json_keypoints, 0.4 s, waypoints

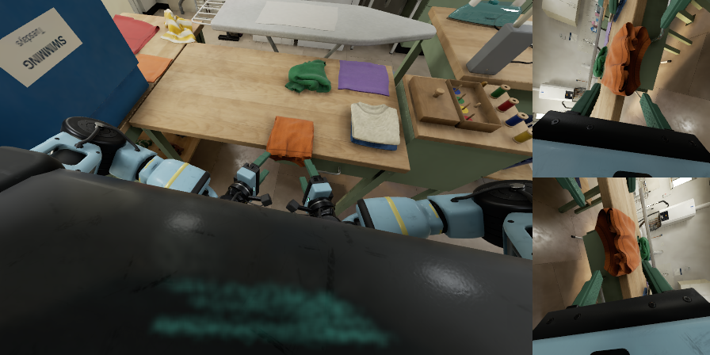R 458 -56 821, 91 35 -24, 26 0 97, 70. L 459 76 822, 91 -34 -24, -26 0 -97, 70. Base. Head 11 63. Camera 161 13 1324, 45 9 -89, 20 -98 0
{"right": {"points": [349.0, -97.9, 850.0, 446.1, -56.7, 777.2, 469.4, -56.3, 864.2]}, "left": {"points": [350.4, 116.2, 850.9, 447.7, 75.4, 778.1, 471.1, 75.6, 865.1]}, "base": [0.0, 0.0, 0.000], "head": [0.201, 1.098]}

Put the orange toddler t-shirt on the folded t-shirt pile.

{"right": {"points": [362.1, -107.8, 843.9, 457.5, -66.6, 764.5, 484.3, -66.1, 864.9]}, "left": {"points": [363.7, 119.3, 843.4, 459.3, 78.5, 763.9, 486.3, 78.7, 864.4]}, "base": [0.8, 0.0, 0.000], "head": [0.203, 1.098]}
